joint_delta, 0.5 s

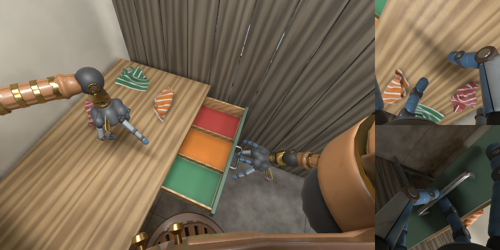R joints 95 68 -148 90 -24 19 57, 423 -419 735, 45 55 -70, 44 55 71, 5, tips 0 -9 178, 116 0 177, -1 16 178, -116 0 176. L joints 46 85 -105 116 78 -78 29, 583 159 1048, 0 0 -100, -72 69 0, 63, tips 0 41 179, 146 0 157, 0 -41 179, -146 0 158. Torso joints 498. Base. Head -15 57. Camera 104 -20 1729, 52 -14 -84, -26 -97 0

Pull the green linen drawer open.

R512503498494495514496495t500522484i501500499m500465475r500500500 L500500500500500500500501t500500500i500500500m500500499r500500500
